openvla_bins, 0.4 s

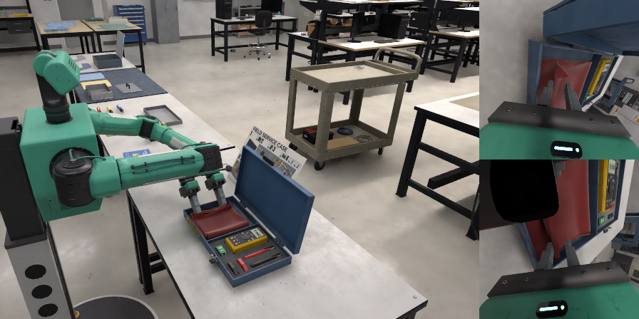R -178 216 1514, 33 93 -16, 39 -29 -88, 24. L -75 188 1569, 32 93 -18, 38 -30 -87, 24. Base. Camera 942, 2 -89 -46

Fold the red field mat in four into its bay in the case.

125 121 130 128 128 128 55 125 120 130 128 128 128 57 128 128 128
